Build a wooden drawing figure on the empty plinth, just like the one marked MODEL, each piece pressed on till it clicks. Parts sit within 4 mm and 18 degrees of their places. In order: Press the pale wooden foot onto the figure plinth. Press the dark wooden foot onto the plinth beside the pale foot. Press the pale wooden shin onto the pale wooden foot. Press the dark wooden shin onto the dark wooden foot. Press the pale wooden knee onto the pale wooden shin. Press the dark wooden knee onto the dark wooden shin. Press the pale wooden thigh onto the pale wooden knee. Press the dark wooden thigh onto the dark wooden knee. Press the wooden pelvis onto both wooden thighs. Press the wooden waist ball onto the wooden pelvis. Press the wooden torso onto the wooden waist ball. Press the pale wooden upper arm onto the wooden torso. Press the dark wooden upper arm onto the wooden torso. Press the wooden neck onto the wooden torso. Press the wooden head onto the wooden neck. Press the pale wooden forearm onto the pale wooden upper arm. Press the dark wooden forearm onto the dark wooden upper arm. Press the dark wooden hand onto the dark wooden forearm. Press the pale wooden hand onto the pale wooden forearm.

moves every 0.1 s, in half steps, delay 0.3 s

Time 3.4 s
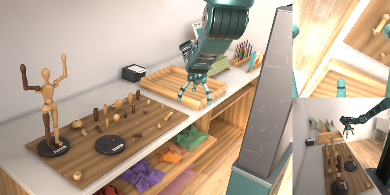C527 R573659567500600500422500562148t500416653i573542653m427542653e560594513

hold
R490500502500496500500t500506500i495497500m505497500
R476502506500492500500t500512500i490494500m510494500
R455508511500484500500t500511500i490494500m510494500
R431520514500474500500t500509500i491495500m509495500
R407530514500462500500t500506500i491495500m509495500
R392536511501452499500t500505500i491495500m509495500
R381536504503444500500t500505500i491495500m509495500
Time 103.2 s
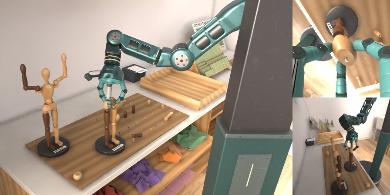C527 R478637503500600500508500600037t500476651i527516652m478513651e544589512

R500504498t501510496i476485487m518500494
R500508500t501510496i476485487m518500494
R500510500t501510496i476485487m518500494
R500512500t501510496i476485487m518500494
R500512500t501510496i476484487m518500494
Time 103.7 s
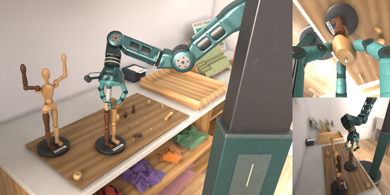C527 R479638502501600504512496599037t500476651i527516652m478513651e545590510

R500510500t501510496i476484487m518500494
R500510500t501510496i476484487m518500494
Rt501510496i476484487m518500494
Rt501510496i476484487m518500494
Rt501510496i476484487m518500494
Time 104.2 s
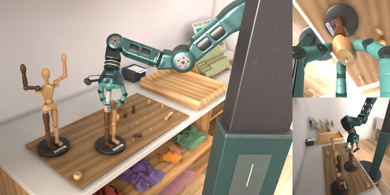C527 R478640502501600504512496599037t500476651i527516652m478513651e545590510

Rt501510496i476484487m518500494
R502506500t501507497i481488491m514500495
R502502500t500502499i493496498m505500499
R502496500t500499500i501500500m499500500
Rt500499500
Rt500498500i501500500m498501500
Rt500498500i501501500m498501500
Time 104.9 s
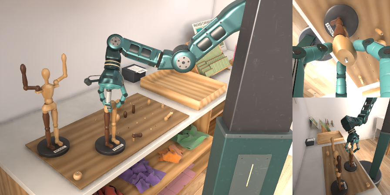C527 R478641502501600504512496599038t500476651i528516652m478513651e545590510

R500494500t500493500i503502500m495503500
R500476500t500493501i504502500m495503501
R500456500500502500500t500494501i502501500
R497448494500506500500t500496501i499500500m497502501
R493446485500510500500t500501501i497498500m502499500
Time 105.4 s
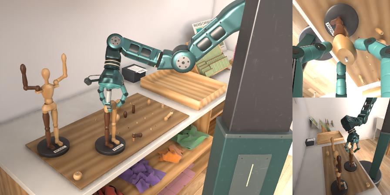C527 R479640502501600504512496599045t500472651i530518652m474515652e545590510

R481448462498520502500t500504500i496497500m503498500
R468454436496532502500t500504500i496497500
R457466415494542505500t500501500i499499500m501500500
R451480404494548505500t500505499i494497498m506497498
R451500404497550506500t500501500i498499500m501500500
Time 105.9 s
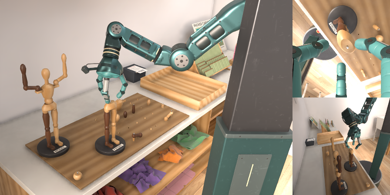C527 R477627498501600504520496598050t500468653i530517652m472516652e543588509

R450514404497552508500t500499500
R452530408497552508500
R452540410497550508500t500499500
R457548417499544508500
R464550427499538508500
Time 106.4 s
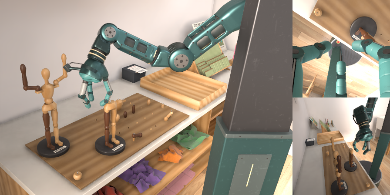C527 R464624474498600500560501580042t500471652i526515652m475514652e539584496

R473546448499526506500
R485536469501516506500
R493522489500508504500
hold
hold
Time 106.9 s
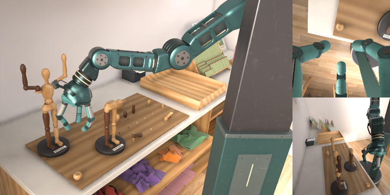C527 R454635453493600500584506553044t500470652i526515652m474515652e535576483

hold
hold
hold
R500502500
R500510500e500512500
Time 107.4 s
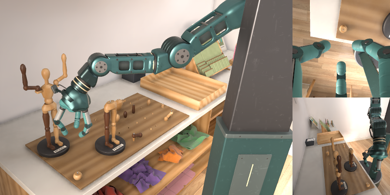C527 R453638452491600501586507550044t500470652i526515652m474515652e535575482

R500524500e500526500
R502538500e502540500
R500546500e500542500
R500556500e498542500
R500550500e500542500
